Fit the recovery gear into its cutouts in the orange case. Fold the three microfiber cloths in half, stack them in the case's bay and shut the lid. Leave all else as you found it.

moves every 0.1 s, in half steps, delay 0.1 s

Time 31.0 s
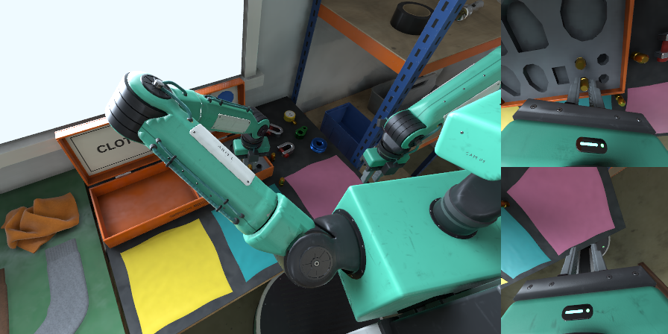C553 R601673370500600500598500519027e674565394 L511698396500600500598500519017e458587343

L502502498500500500497
L502498498500500502497
L502498498500500502497
L502498498500500500497
L502498498500500500511
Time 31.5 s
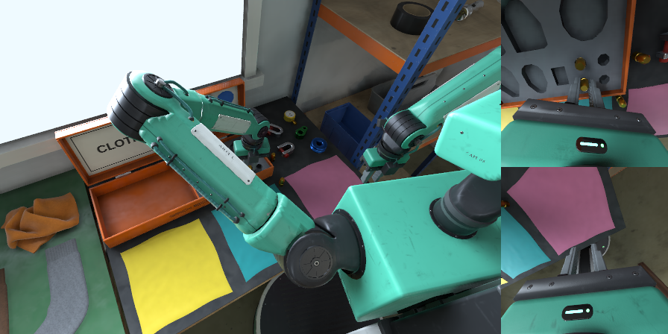C553 R601673369500600500598500519027e674565394 L511700395500600500598500519017e459587344

L500498500
hold
L502498498
hold
hold
hold
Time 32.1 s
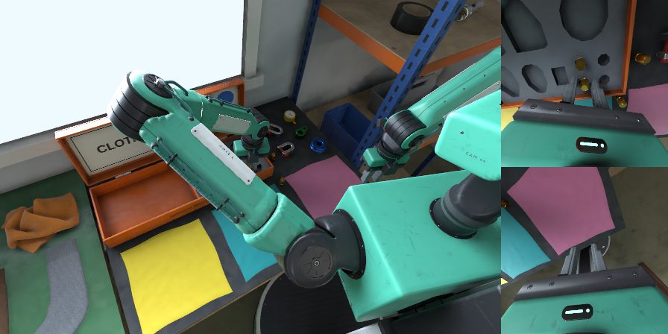C553 R601673369500600500598500519027e674565394 L511700395500600500598500519028e459587344

L502482500
L502462498
L502446496
L503436494500500500507
L515434486
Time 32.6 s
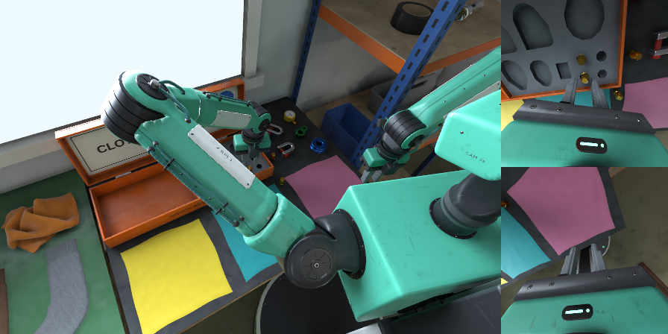C553 R601673369500600500598500519027e673565394 L511691395500600500598500519028e458584340

L526440479500500500505
L528454477
L522468482
L513484489
L506494495
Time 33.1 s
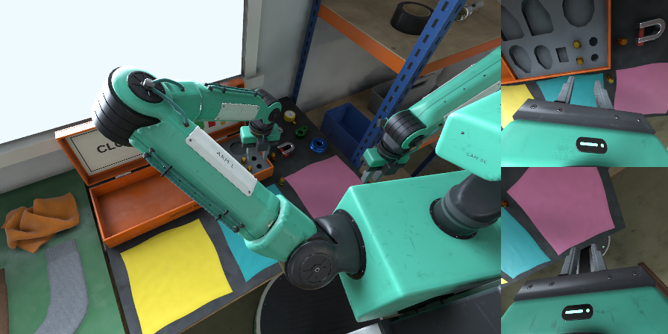C553 R601673369500600500598500519027e674565394 L516678391500600500598500519040e459578333

hold
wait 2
L500498498
L494496499500498500500
L488494497502494500500
L479492496502492502500
